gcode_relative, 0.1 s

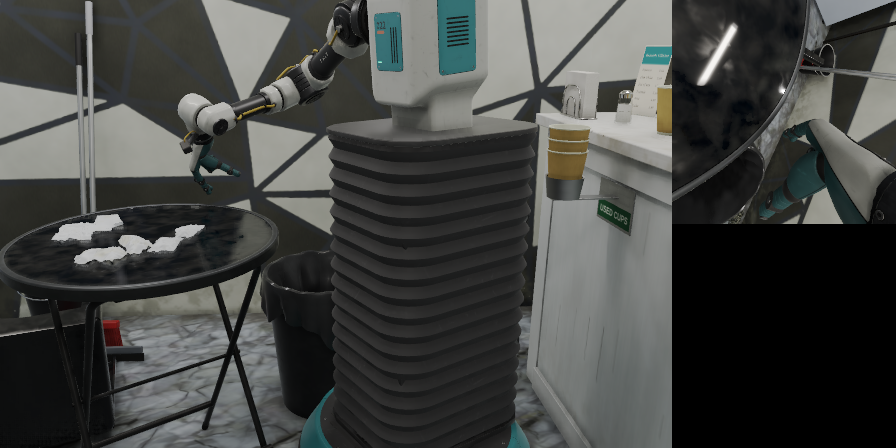R 246 -549 763, -68 5 -74, 45 -77 -46, 96, tips 15 -11 123, 24 103 125, 7 105 125, -10 40 66, -21 39 60. Base. Camera 807 979 1119, -50 -82 -29, -85 52 -1

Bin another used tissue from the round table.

G91 G1 X20.4 Y0.4 Z6.6 A1.2 B-2.2 C2.7 S96.0
